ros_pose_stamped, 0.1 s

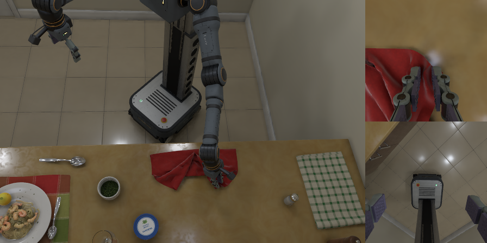R 606 26 406, 0 0 -100, 0 -100 0, 106. L 473 714 22, -3 39 -92, 100 8 0, 16. Camera 918 759 1295, -39 -24 -89, -66 75 8
right_pose: {position: {x: 0.6059, y: 0.0264, z: 0.4059}, orientation: {x: 1.000, y: 0.000, z: -0.001, w: 0.001}}
right_gripper: {position: 0.1060}
left_pose: {position: {x: 0.4735, y: 0.7137, z: 0.0223}, orientation: {x: -0.664, y: -0.720, z: -0.136, w: 0.146}}
left_gripper: {position: 0.0161}

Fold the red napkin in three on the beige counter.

right_pose: {position: {x: 0.6066, y: 0.0268, z: 0.4058}, orientation: {x: 1.000, y: 0.000, z: -0.002, w: 0.001}}
left_pose: {position: {x: 0.4724, y: 0.7136, z: 0.0195}, orientation: {x: -0.665, y: -0.720, z: -0.132, w: 0.147}}
